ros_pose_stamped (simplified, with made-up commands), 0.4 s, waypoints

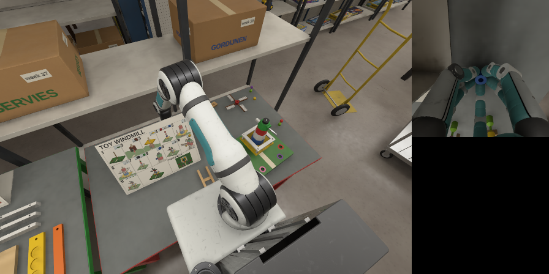R 638 70 16, 1 0 -100, 68 -73 0, 18, tips 0 -16 147, 16 -5 147, 10 14 147, -10 14 148, -15 -5 148. Base. Camera 6 155 888, 49 -26 -83, -46 -89 0
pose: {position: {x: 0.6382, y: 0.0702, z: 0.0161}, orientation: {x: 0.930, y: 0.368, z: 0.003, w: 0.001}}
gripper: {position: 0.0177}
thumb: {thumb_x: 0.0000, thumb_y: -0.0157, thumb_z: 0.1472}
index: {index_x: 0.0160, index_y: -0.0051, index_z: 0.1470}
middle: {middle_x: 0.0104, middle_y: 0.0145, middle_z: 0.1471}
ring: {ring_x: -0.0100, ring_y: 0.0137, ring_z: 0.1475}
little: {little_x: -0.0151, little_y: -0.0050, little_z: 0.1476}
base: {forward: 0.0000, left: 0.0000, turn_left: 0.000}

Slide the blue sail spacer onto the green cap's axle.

pose: {position: {x: 0.6385, y: 0.0701, z: 0.0160}, orientation: {x: 0.930, y: 0.368, z: 0.003, w: 0.001}}
gripper: {position: 0.0001}
thumb: {thumb_x: 0.0000, thumb_y: -0.0063, thumb_z: 0.1426}
index: {index_x: 0.0044, index_y: -0.0017, index_z: 0.1409}
middle: {middle_x: 0.0026, middle_y: 0.0044, middle_z: 0.1405}
ring: {ring_x: -0.0024, ring_y: 0.0022, ring_z: 0.1402}
little: {little_x: -0.0022, little_y: -0.0009, little_z: 0.1402}
base: {forward: 0.0001, left: 0.0001, turn_left: 0.000}
